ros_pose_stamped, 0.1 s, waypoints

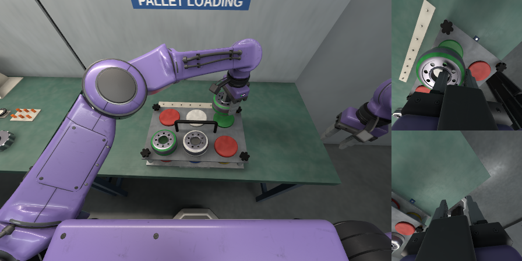R 372 -471 193, 0 0 -100, -56 -83 0, 48. L 514 -131 198, -1 1 -100, -93 -36 0, 39. Base. Head 0 57. Camera 120 -2 645, 54 0 -84, 0 -100 0
right_pose: {position: {x: 0.3716, y: -0.4710, z: 0.1932}, orientation: {x: -0.955, y: 0.295, z: -0.001, w: 0.001}}
right_gripper: {position: 0.0476}
left_pose: {position: {x: 0.5145, y: -0.1309, z: 0.1981}, orientation: {x: -0.824, y: 0.567, z: 0.005, w: 0.002}}
left_gripper: {position: 0.0386}
base: {forward: 0.0000, left: 0.0000, turn_left: 0.000}
head: {pan: 0.001, tilt: 0.999}

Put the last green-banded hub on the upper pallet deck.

right_pose: {position: {x: 0.3719, y: -0.4695, z: 0.1935}, orientation: {x: -0.955, y: 0.295, z: -0.001, w: 0.000}}
left_pose: {position: {x: 0.5145, y: -0.1409, z: 0.1281}, orientation: {x: -0.838, y: 0.546, z: 0.000, w: 0.003}}
left_gripper: {position: 0.0277}
base: {forward: -0.0002, left: 0.0000, turn_left: 0.000}
head: {pan: 0.003, tilt: 0.990}
